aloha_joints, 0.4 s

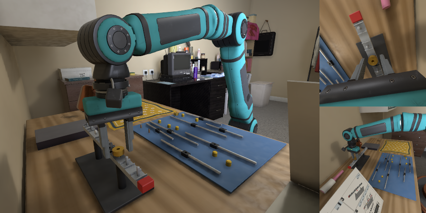R joints 6 26 76 0 78 105, 905 -87 112, 0 1 -100, 93 -36 0, 41. Base. Camera 1112 200 303, -75 -60 -27, -62 79 -3
[0.104, 0.448, 1.324, 0.007, 1.361, 1.829, 0.38, 0.000, 0.000, 0.000]

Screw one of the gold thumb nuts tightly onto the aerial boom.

[0.105, 0.448, 1.323, 0.012, 1.362, 1.204, 0.38, 0.000, 0.000, 0.000]
